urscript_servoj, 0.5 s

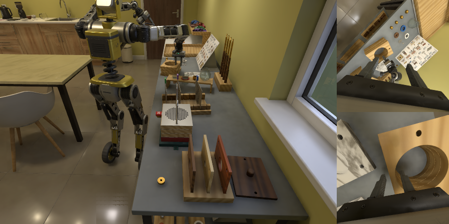R joints 88 45 -115 69 -81 65 23, 523 -341 87, 0 0 -100, 2 100 0, 38. L joints 109 14 -92 78 -79 61 117, 536 -73 385, 33 -48 -82, 67 -49 56, 75. Torso joints 434. Base. Camera -1099 -712 653, 80 23 -55, 28 -96 0
servoj([1.5414, 0.7925, -2.0018, 1.2057, -1.4186, 1.1409, 0.4000]) # right
rq_move(166) # right
servoj([1.8979, 0.2474, -1.6126, 1.3662, -1.3748, 1.0649, 2.0349]) # left
rq_move(81) # left
set_torso([0.434])
set_base([0.000, 0.000, 0.0000])

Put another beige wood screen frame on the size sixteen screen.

servoj([1.5337, 0.7872, -2.0005, 1.1957, -1.4181, 1.1365, 0.3963]) # right
rq_move(254) # right
set_base([0.000, 0.000, 0.0002])
